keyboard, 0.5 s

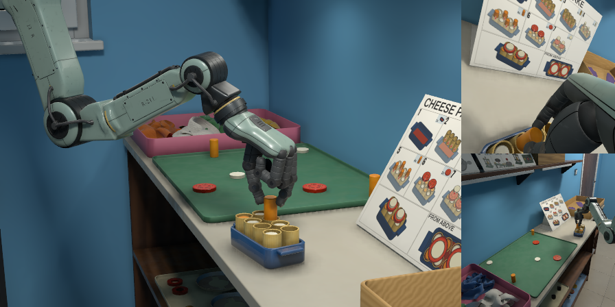R 67 395 1333, 0 100 0, 92 0 -40, 9, tips 20 35 148, 21 74 150, 8 53 76, -13 51 67. Base. Camera 501, 0 23 97, 100 2 0

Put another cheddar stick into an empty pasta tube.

> d1 f12 x9
